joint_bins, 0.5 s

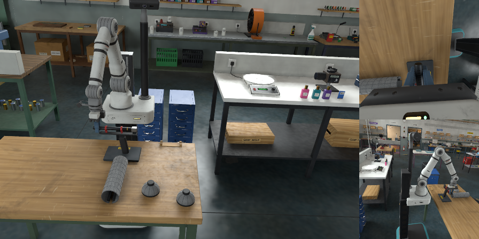R joints 12 16 130 0 34 81, 435 -80 168, 0 0 -100, -100 5 0, 18. Torso joints 613. Base. Camera 1782 263 948, -88 7 -47, 5 100 5

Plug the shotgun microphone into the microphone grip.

126 127 129 128 128 130 0 128 128 128 128
